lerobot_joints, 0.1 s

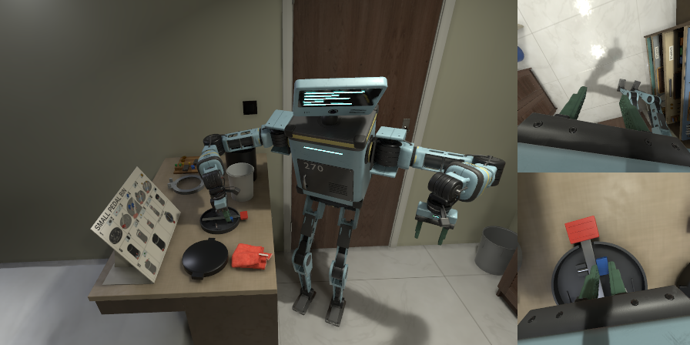R joints 91 66 -76 107 -87 87 94, 432 -330 924, -12 18 -98, 82 58 0, 18. L joints 115 92 -83 123 96 -99 31, 341 450 1042, 0 -1 -100, -1 -100 1, 60. Torso joints 454. Base. Camera 1295 359 1773, -75 -44 -50, -49 87 -5
{"right_j1.pos": 91.0, "right_j2.pos": 65.6, "right_j3.pos": -76.5, "right_j4.pos": 106.8, "right_j5.pos": -86.5, "right_j6.pos": 86.7, "right_j7.pos": 94.4, "right_grip.pos": 16, "left_j1.pos": 115.3, "left_j2.pos": 91.6, "left_j3.pos": -83.4, "left_j4.pos": 122.9, "left_j5.pos": 96.4, "left_j6.pos": -99.2, "left_j7.pos": 31.2, "left_grip.pos": 54, "t1.pos": 454.3, "forward.pos": 0.0, "left.pos": 0.0, "turn_left.pos": 0.0}

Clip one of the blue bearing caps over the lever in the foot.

{"right_j1.pos": 91.0, "right_j2.pos": 65.6, "right_j3.pos": -76.5, "right_j4.pos": 106.8, "right_j5.pos": -86.5, "right_j6.pos": 86.7, "right_j7.pos": 94.4, "right_grip.pos": 31, "left_j1.pos": 115.2, "left_j2.pos": 91.5, "left_j3.pos": -83.5, "left_j4.pos": 122.9, "left_j5.pos": 96.3, "left_j6.pos": -99.1, "left_j7.pos": 31.2, "left_grip.pos": 54, "t1.pos": 454.5, "forward.pos": 0.1, "left.pos": 0.0, "turn_left.pos": 0.0}
